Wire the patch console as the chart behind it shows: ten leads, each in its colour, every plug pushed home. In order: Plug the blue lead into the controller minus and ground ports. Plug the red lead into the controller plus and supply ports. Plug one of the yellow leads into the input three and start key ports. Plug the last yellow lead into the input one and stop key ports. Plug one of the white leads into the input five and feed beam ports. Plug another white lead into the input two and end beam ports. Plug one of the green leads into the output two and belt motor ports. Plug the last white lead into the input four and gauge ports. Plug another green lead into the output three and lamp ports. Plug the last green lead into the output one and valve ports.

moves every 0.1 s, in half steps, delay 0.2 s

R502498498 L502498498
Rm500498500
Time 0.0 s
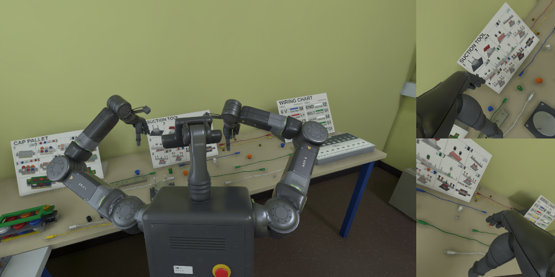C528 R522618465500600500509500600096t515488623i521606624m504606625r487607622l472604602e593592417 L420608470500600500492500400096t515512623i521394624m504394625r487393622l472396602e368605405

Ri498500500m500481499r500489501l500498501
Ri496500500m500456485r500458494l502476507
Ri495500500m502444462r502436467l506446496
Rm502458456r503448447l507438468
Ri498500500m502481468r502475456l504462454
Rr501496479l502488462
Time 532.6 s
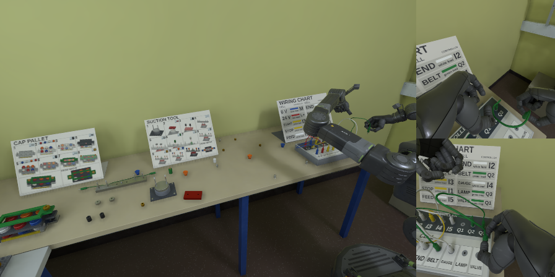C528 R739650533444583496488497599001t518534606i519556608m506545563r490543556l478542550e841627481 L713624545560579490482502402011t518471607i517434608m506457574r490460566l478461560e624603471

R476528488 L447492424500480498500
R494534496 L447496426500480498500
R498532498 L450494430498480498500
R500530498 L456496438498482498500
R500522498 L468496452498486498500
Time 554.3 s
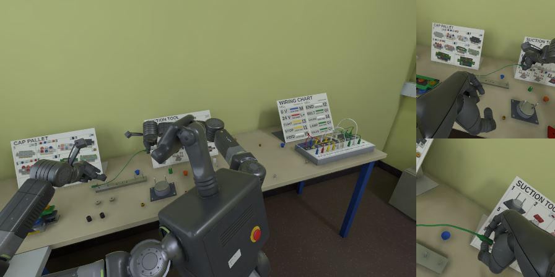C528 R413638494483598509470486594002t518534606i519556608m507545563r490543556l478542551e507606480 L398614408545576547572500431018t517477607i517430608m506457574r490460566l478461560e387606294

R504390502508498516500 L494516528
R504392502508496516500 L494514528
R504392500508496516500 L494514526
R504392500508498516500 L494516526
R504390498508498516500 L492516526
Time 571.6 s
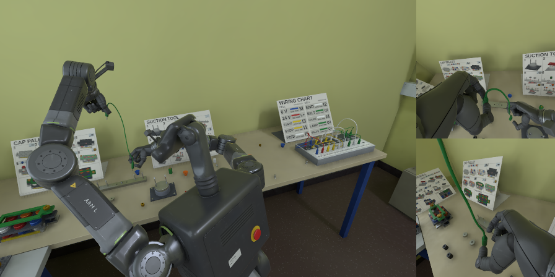C528 R405637454446564445429500570018t517524606i517570608m506543574r490540566l479539560e520633485 L399567446522595523572500430002t518466607i518444608m506455563r490457556l478458551e408567353

R500496498i501495500
Ri500495500
R502498498t500501500i500495500
Rt500502500i500495500
Rt500503500i501495500
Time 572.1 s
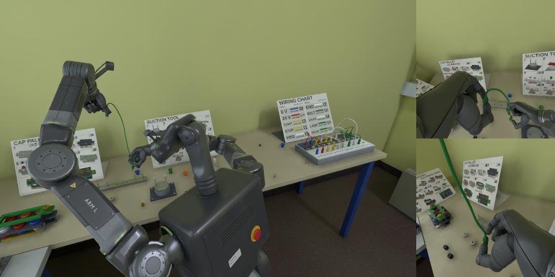C528 R405637454446564445429500570009t518529606i518563608m506543574r490540566l479539560e520633485 L399567446522595523572500430002t518466607i518444608m506455563r490457556l478458551e408567353

Rt500504500i501495500
Rt500504500i501495500
Rt500504500i500495500
Rt500500499i500499499
Rt500502498i500496497m500500498r500500498l500501499
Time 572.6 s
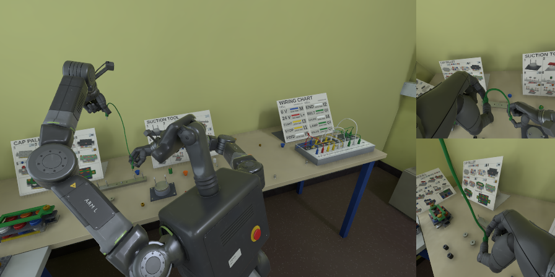C528 R405637454446564445429500570002t517533607i519557608m506543574r490540566l479539560e520633485 L399567446522595523572500430002t518466607i518444608m506455563r490457556l478458551e408567353

Rt501505496i501494495m501500497r500500497l501500497
Rt501506497
Rt501507497i502492496m500500497r500500497l501500497
Rm500500497r500500497
Rt500506497m500500497l500500497
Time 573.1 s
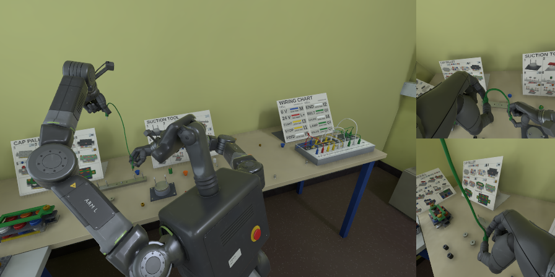C528 R405637454446564445429500570001t518534606i519556608m507543571r490540564l479539557e520633485 L399567446522595523572500430002t518466607i518444608m506455563r490457556l478458551e408567353

Rm500500497r500500497l500500498
R504496498 L502502496
R520488498502500498500t500505497i500493496m500500497r500501497l500501498 L506516482506500496500
R542478498504498496500i500494497m500500497 L512536464512500492500
R560466496508498494500t500505498l500501498 L518554446516500486500
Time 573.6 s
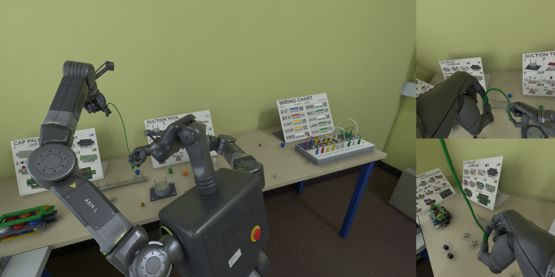C528 R405637454446564445429500570001t518534606i520556608m506543567r490540560l479539554e520633485 L399567446522595523572500430002t518466607i518444608m506455563r490457556l478458551e407568353

R574458493510500492500t500504498m500501498r500501498l500501499 L526566436520500482500e437550398
R578456487508500492500l500501499 L536574440520500480500e447554402
R576454481508498492500m500501499r499501499l500501499 L546576448518500482500e459554414
R572450471508498492500m500501499r499502499l500501499 L554576460516502484500e470550430
R566450462508498492500 L558574468514502484500
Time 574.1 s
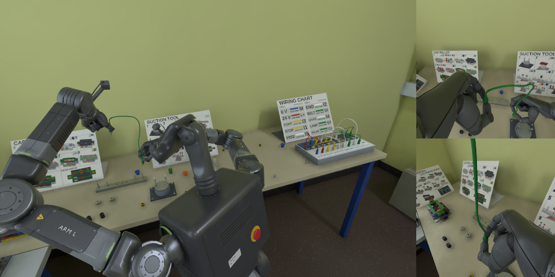C528 R422628452450571449429500570001t518534606i519556608m506544563r490541556l478541551e533625488 L406584433535586538572501431002t518466607i518444608m506455563r490457556l478458551e391581326

R554456462508498492500 L552564476512500486500
R540466468506498494500 L542548482508500490500
R522480482 L524526490
L510508496502502498500
R502498498
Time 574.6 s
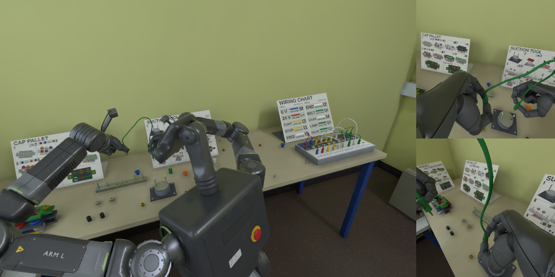C528 R436619445455576453428500569002t518534606i519556608m506545562r490543556l478542551e536617488 L418599427544577546572501431002t518466607i518444608m506455563r490457556l478458551e387589317

L502496500500500500500
L502496498
hold
hold
hold
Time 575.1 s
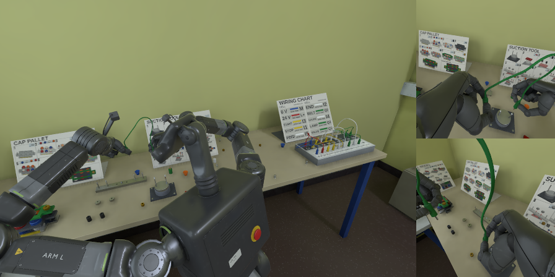C528 R436618444455576453428500569002t518534606i519556608m506545562r490543556l478542551e536617488 L419601426544576547572500431002t518466607i518444608m506455563r490457556l478458551e387589317

B499498499
B495493497
B488486493
B482479489
B476472485
B471465482
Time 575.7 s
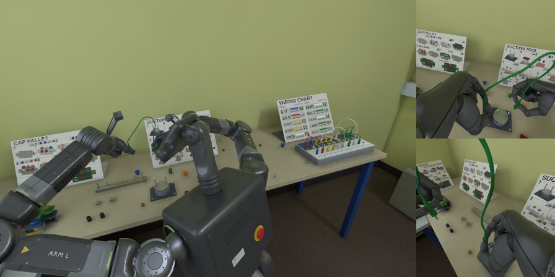C528 R442618445455577454429500570002t518534606i519556608m506545562r490543556l478542551e541617488 L424601428546576546571500430002t518466607i518444608m506455563r490457556l478458551e390589318

B466460479
B463456476
B459452474
B457449473
B454446472
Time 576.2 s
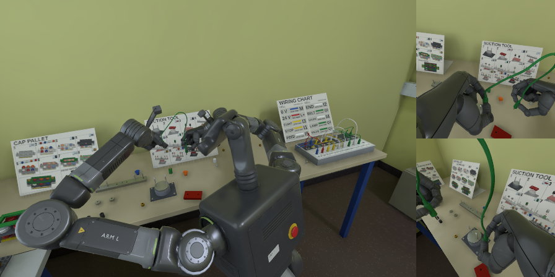C528 R476618453451576457434500575002t518534606i519556608m506545562r490543556l478542551e575617487 L457601437549576542565500424002t518466607i518444608m506455563r490457556l478458551e413589329

B454446472
B454447472
B455447472
B458450474
B461454476
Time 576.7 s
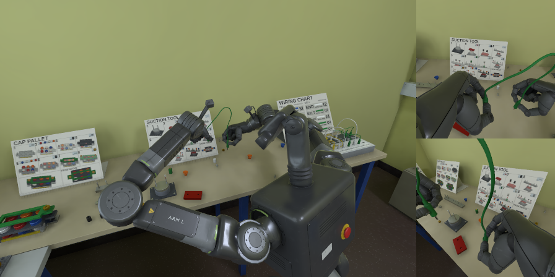C528 R525618459447576463442500582002t518534606i519556608m506545562r490543556l478542551e625617483 L504601444553577537557500418002t518466607i518444608m506455563r490457556l478458551e448589342

B464457477
B469463480
B473468483
B479475487
B485482491
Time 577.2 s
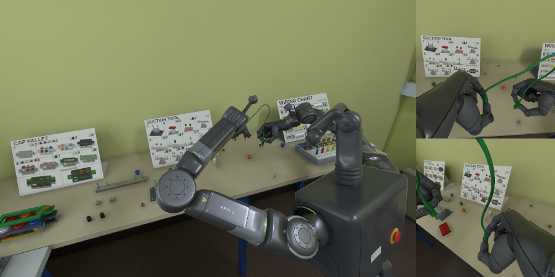C528 R563618460444576467449500586002t518534606i519556608m506545562r490543556l478542551e667617475 L542600447555577533550501413002t518466607i518444608m506455563r490457556l478458551e478589350

B491489494
R496498498500500498500
R498498498 B501494497
B503486494
B505475490
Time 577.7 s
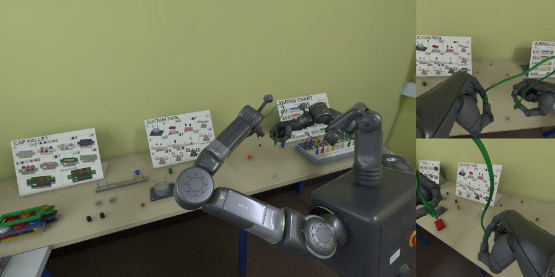C528 R575618459444577469452500588002t518534606i519556608m506545562r490543556l478542551e682617471 L553601448556577531548501412002t518466607i518444608m506455563r490457556l478458551e489590352

B506466486
B507457482
B507450479
B509444477
B510439475
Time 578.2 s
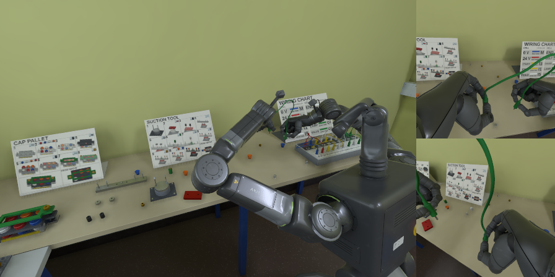C528 R594618472442577471456501590002t518534606i519556608m506545562r490543556l478542551e699617477 L571601461558577528543500410002t518466607i518444608m506455563r490457556l478458551e501589367

B510436473
B510432471
B510432471
B510432471
B510432472
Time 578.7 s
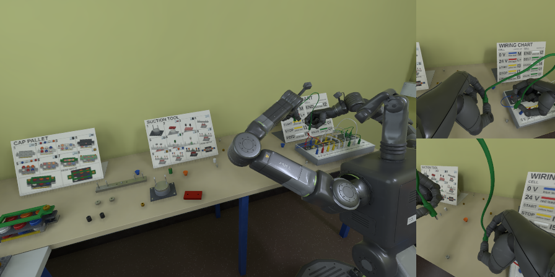C528 R633618494440577477465501594002t518534606i519556608m506545562r490543556l478542551e737617489 L610601486560577522534500406002t518466607i518444608m506455563r490457556l478458551e530589398

B510436473
B510440475
B509446477
B507452480
B506460483
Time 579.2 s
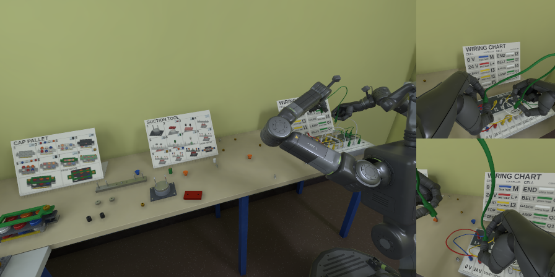C528 R676618512438576483475500597002t518534606i519556608m506545562r490543556l478542551e780617497 L652601506562577516525500403002t518466607i518444608m506455563r490457556l478458551e564589427

B505468486
B504477490
B503486494
hold
hold
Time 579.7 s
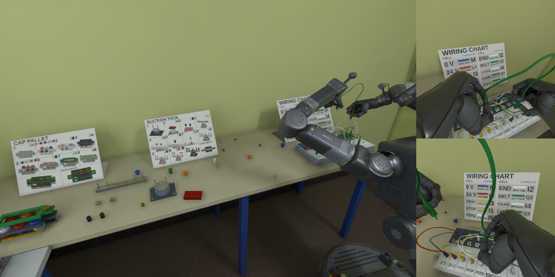C528 R699618520437576487480500598002t518534606i519556608m506545562r490543556l478542551e804617499 L675601515563577513520500402002t518466607i518444608m506455563r490457556l478458551e585589442

hold
hold
hold
hold
hold
